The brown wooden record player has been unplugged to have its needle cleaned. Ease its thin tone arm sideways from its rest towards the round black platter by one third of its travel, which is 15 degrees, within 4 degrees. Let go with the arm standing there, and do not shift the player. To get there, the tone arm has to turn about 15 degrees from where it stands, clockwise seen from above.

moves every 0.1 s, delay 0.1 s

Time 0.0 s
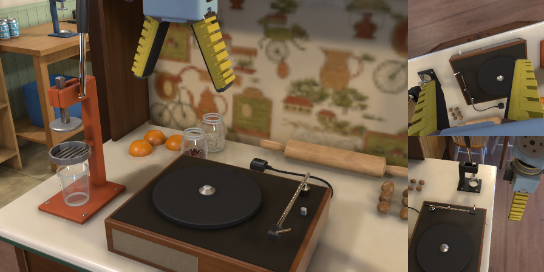C525 R493547391500600500410500544092e448490358

hold
B500495502
B500484507
B500469513
B500456519
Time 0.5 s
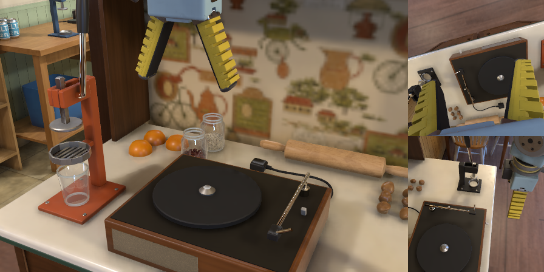C525 R496547392500600500409500542092e452490357

B499447523
B498444524
B497447523
B497455520
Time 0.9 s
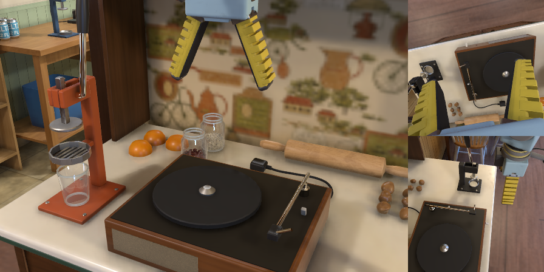C525 R509547392500600500407500536092e467490354

B497466515
B498481508
hold
hold
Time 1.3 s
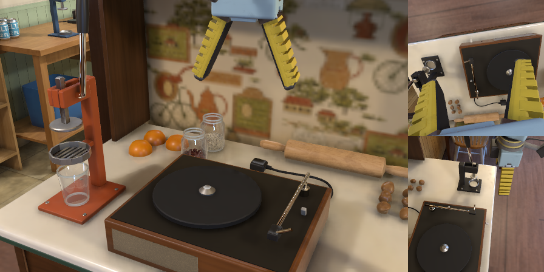C525 R514547392500600500406500533092e473490353

hold
hold
hold
hold
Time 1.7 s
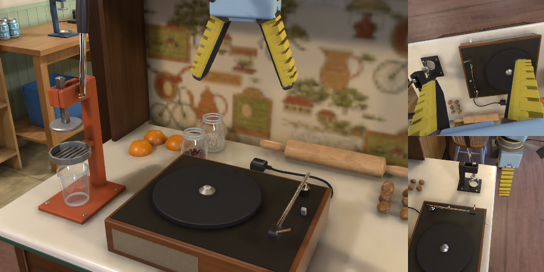C525 R513547392500600500406500533092e473490353

R504504505502511499460
R508508510504523499460
R511511514507533499460
R514514518509540498467
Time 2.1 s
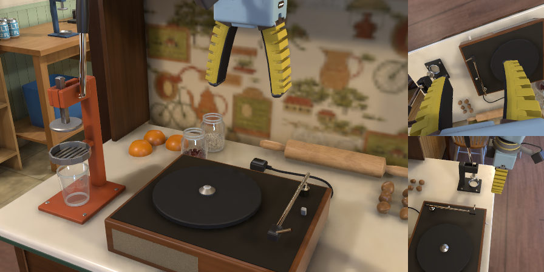C525 R516550396502600505420498560053e474493354

R515517517509543499500
R514517517510544501500
R514520515511544502500
R513521515512543502500
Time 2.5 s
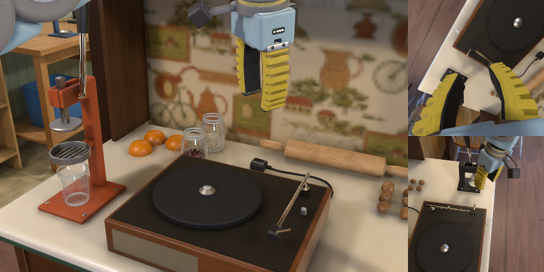C525 R522558403507598516474486595040e475505356

R512522515513543503500
R511523513513543505500
R510524512514542507500
R508524512515541508500
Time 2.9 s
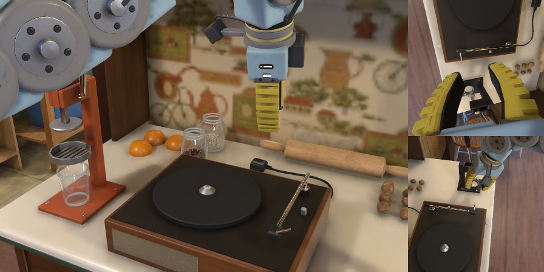C525 R527568409512595528537469588040e474519358

R508524510515541508500
R507526509515541510500
R507525509516541511500
R508524509517540512500
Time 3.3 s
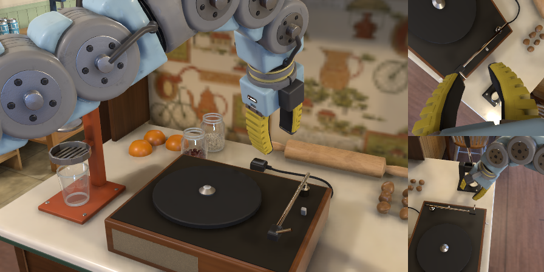C525 R530579413518590539584465541040e471530357

R506526508517539514500
R506525506517538514500
R505523505517535514500
R504521504515530513500
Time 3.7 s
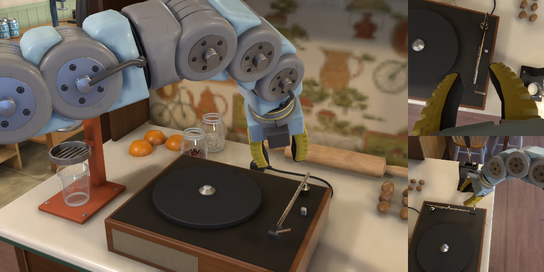C525 R533591416523584549597484482040e467533357

R502516504512523510500
R500512503508517508500e496500501
R500505502505509504500e496505500
hold
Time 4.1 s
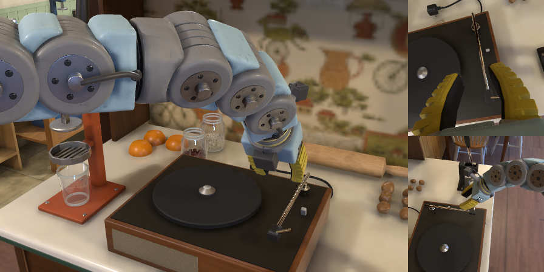C525 R533596417526580554590500456040e466532357

R500499501500501500500
hold
hold
R503516500500500500495
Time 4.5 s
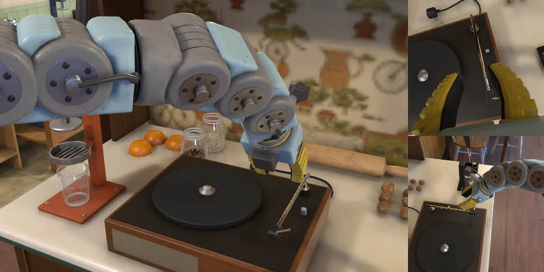C525 R533596417526580554590500456040e466532357

R506530502500500500489
R506540501
R505541502
R503538500e506534495
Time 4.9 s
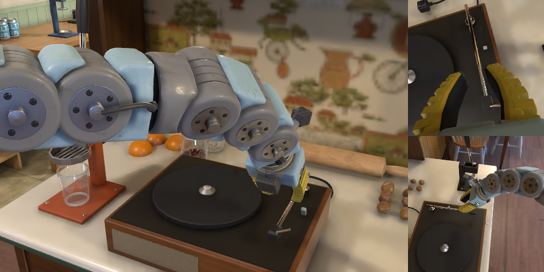C525 R536611418526581553590500456030e471543357

R502528500501501499500e501527496
R501519500
R500512500
R501505500
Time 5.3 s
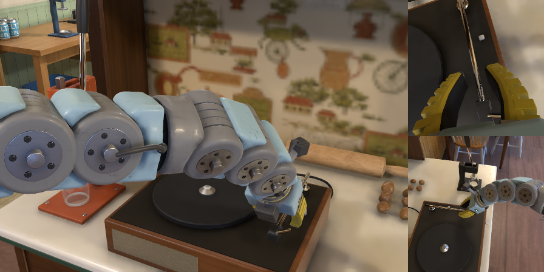C525 R536621418527580553589500455030e472551356

hold
hold
hold
hold
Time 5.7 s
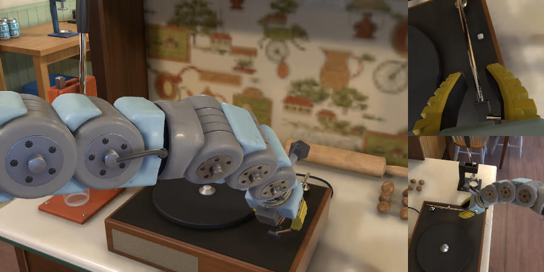C525 R536621418527580554589500455030e472552356

hold
R500499500500500500477
hold
hold
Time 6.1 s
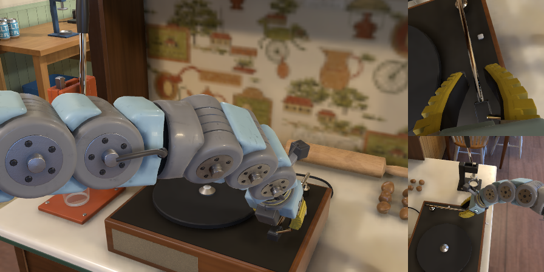C525 R536621418527580554589500455010e472551356

hold
R499500501500501500500
R496499503500503500500
R493498506500507500500
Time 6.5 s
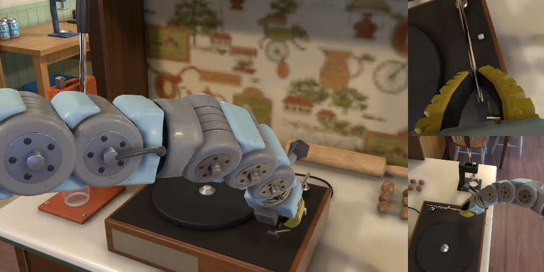C525 R535621419528580553588500453007e470550357

R491499507500510500500e487481517
R487500508499511500500
R487500508499511500500
R489500508499510500500
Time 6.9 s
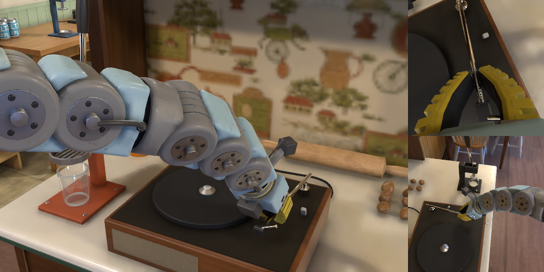C525 R531620422536580549580500440007e465542363

R491501506499508500500
R494500504499505501500
hold
R499501500500501500500
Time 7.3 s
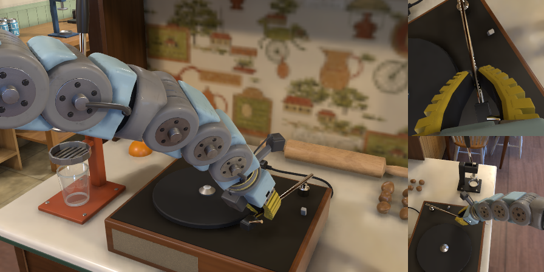C525 R529620424540580545575500434007e462540367

R499501500
hold
hold
hold
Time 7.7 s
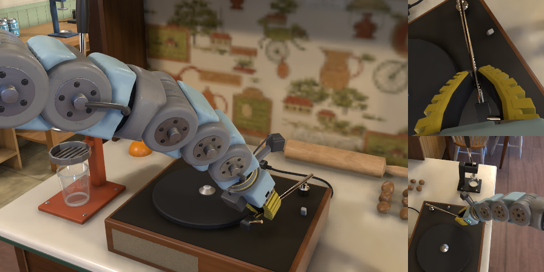C525 R529620424540580545575500433007e462540367

R499501499
hold
hold
hold
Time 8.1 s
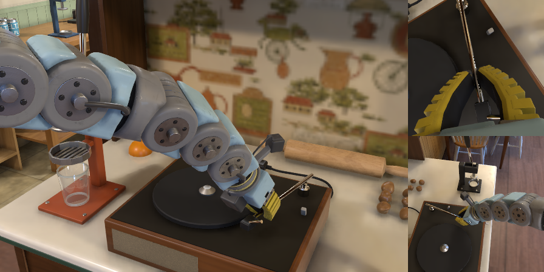C525 R528620424540580545575500433007e462540367

R500501500500500500523
hold
hold
hold
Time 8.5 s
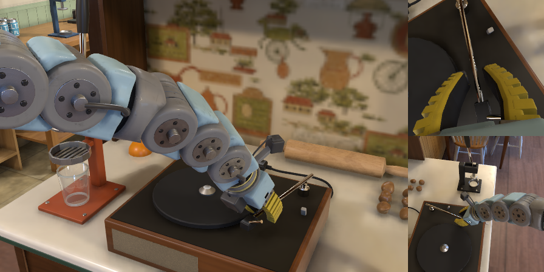C525 R528621424540580545575500433031e462540367

R499498500500500500509
R499488499e493497500
R499475499e488490500
R497462495
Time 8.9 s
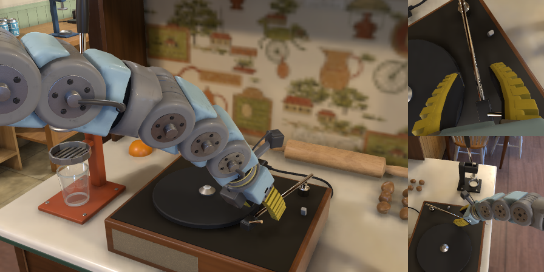C525 R528615423540580545575500434041e459537366

R495453494
R492456493e480474495
R491466490e474495498
R494480492e481503500
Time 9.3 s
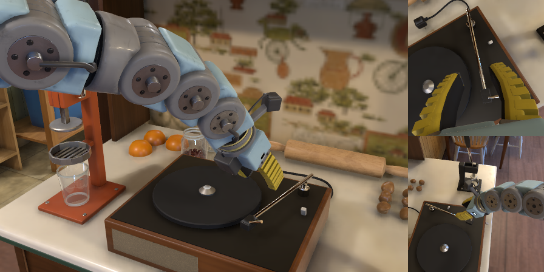C525 R524597420540580546575501434041e452526364

R499493497
hold
hold
hold
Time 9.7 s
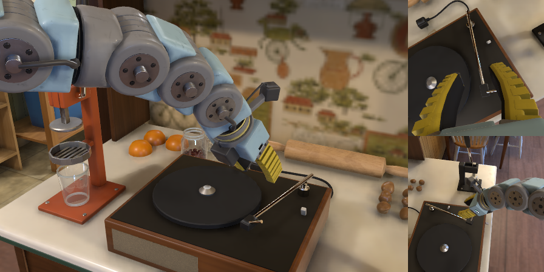C525 R524596419540580545575500434041e450527364

hold
R500499500
hold
hold
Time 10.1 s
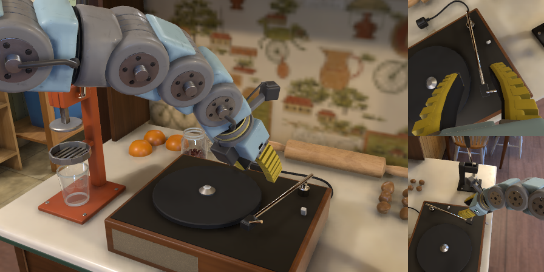C525 R524595419540580545575500433041e450527364

R500500500
hold
hold
hold
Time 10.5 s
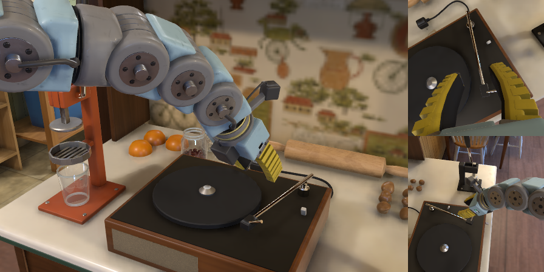C525 R524595419540580545575500433041e450527364

hold
hold
hold
hold
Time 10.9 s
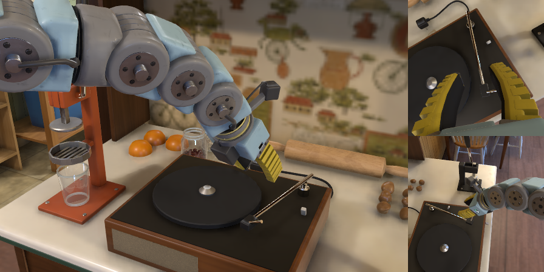C525 R524595419540580545575500433041e450527364

hold
hold
hold
hold
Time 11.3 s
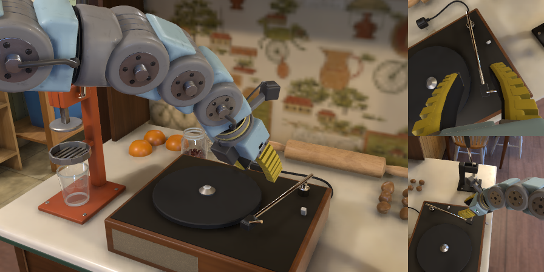C525 R524595419540580545575500433041e450527364

hold
hold
hold
hold
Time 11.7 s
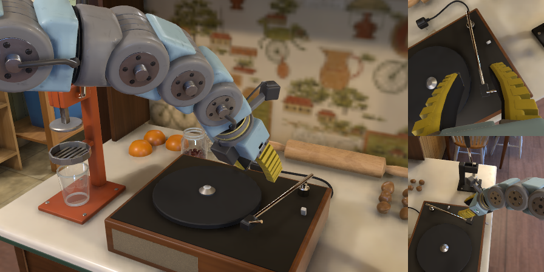C525 R524595419540580545575500433041e450527364

done
